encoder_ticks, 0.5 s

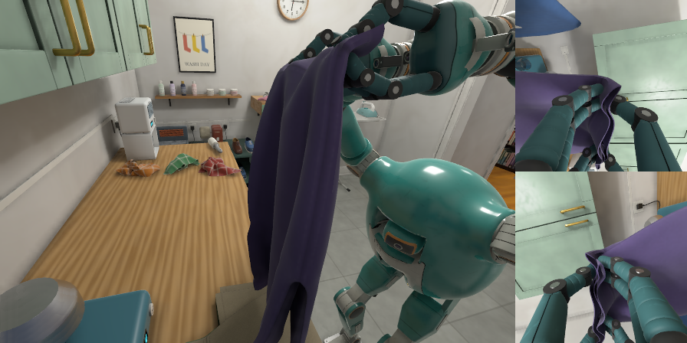R joints 162 36 -75 76 47 -98 -98, 579 14 1415, 98 -20 -9, -5 18 -98, 0, tips 0 -11 145, 12 3 147, -12 3 146. L joints 151 68 -63 92 -119 72 41, 605 132 1435, 98 -19 -9, 5 -19 98, 0, tips 0 11 146, 12 -5 148, -12 -3 146. Torso joints 372. Base. Camera 794 325 1433, -39 -81 -44, -91 42 3
3894,2455,1194,2910,2579,934,931,0,0,-11,145,12,3,147,-12,3,146,3765,2826,1333,3094,696,2864,2515,0,0,11,146,12,-5,148,-12,-3,146,372,0,0,2048

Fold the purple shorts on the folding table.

3895,2456,1194,2911,2578,933,932,0,0,17,129,12,-19,134,-12,-17,134,3766,2826,1333,3094,696,2864,2515,0,0,-20,128,12,20,134,-12,17,135,372,14,-74,2021
